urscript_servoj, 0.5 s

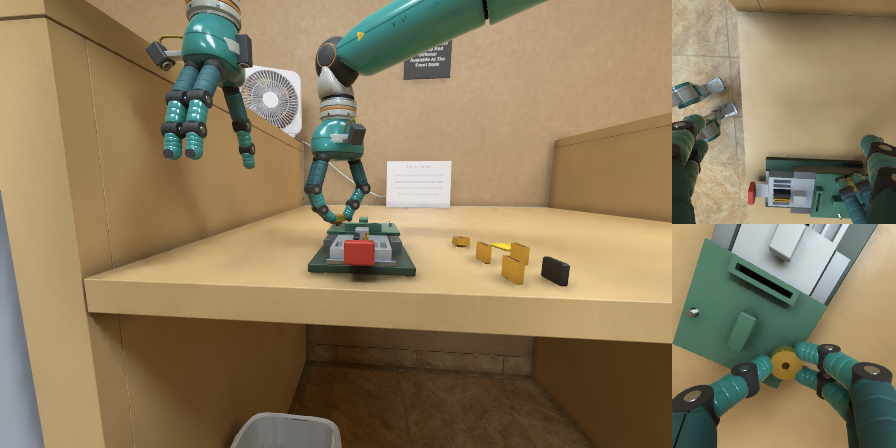R joints 133 54 -106 72 -64 79 124, 616 -176 915, 0 0 -100, -10 100 0, 17, tips 0 -18 145, 12 17 146, -12 16 146. L joints 149 34 -112 67 -47 81 27, 561 -4 1001, 0 0 -100, 90 -43 0, 126, tips 0 75 145, 12 -74 147, -12 -74 147. Torso joints 378. Head -18 8. Camera 182 -29 961, 94 -31 -14, -31 -95 0
servoj([2.3245, 0.9484, -1.8507, 1.2629, -1.1091, 1.3806, 2.1634]) # right
rq_move(220) # right
set_thumb([0.000, -0.018, 0.145]) # right
set_index([0.012, 0.017, 0.146]) # right
set_middle([-0.012, 0.016, 0.146]) # right
servoj([2.6091, 0.5965, -1.9486, 1.1646, -0.8201, 1.4222, 0.4652]) # left
rq_move(0) # left
set_thumb([0.000, 0.075, 0.145]) # left
set_index([0.012, -0.074, 0.147]) # left
set_middle([-0.012, -0.074, 0.147]) # left
set_torso([0.378])
set_head([-0.3187, 0.1415])

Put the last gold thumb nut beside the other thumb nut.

servoj([2.2586, 0.9459, -1.7378, 1.2422, -1.1806, 1.4365, 1.1413]) # right
rq_move(250) # right
set_thumb([0.000, -0.005, 0.139]) # right
set_index([0.012, 0.006, 0.143]) # right
set_middle([-0.012, 0.007, 0.142]) # right
servoj([2.6051, 0.5954, -1.9494, 1.1647, -0.8203, 1.4198, 0.4648]) # left
set_torso([0.379])
